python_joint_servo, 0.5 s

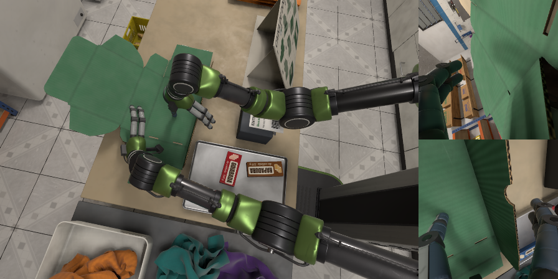R joints -10 49 68 -6 -98 -162, 690 -107 43, -34 6 -94, -92 15 35, 126, tips 0 -75 145, 12 74 147, -12 73 146. L joints -8 53 40 23 -52 -76, 874 -41 61, 48 -86 -19, 36 39 -85, 83, tips 0 51 146, 12 -49 147, -12 -49 147. Torso joints 434. Base. Camera 590 201 727, 3 -34 -94, -97 -24 5
right.servo_j([-0.176, 0.849, 1.190, -0.109, -1.711, -2.832])
right.gripper.move(0.126)
right.move_thumb(0.000, -0.075, 0.145)
right.move_index(0.012, 0.074, 0.147)
right.move_middle(-0.012, 0.073, 0.146)
left.servo_j([-0.148, 0.931, 0.695, 0.410, -0.911, -1.334])
left.gripper.move(0.083)
left.move_thumb(0.000, 0.051, 0.146)
left.move_index(0.012, -0.049, 0.147)
left.move_middle(-0.012, -0.049, 0.147)
torso.move(0.434)
base.move(0.000, 0.000, 0.000)

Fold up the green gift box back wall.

right.servo_j([-0.168, 0.870, 1.099, -0.087, -1.725, -2.827])
right.gripper.move(0.117)
right.move_thumb(0.000, -0.065, 0.150)
right.move_middle(-0.012, 0.074, 0.146)
left.servo_j([-0.136, 0.895, 0.765, 0.471, -0.857, -1.650])
left.move_thumb(0.000, 0.050, 0.145)
left.move_index(0.012, -0.050, 0.147)
left.move_middle(-0.012, -0.050, 0.147)
base.move(0.000, 0.000, 0.001)
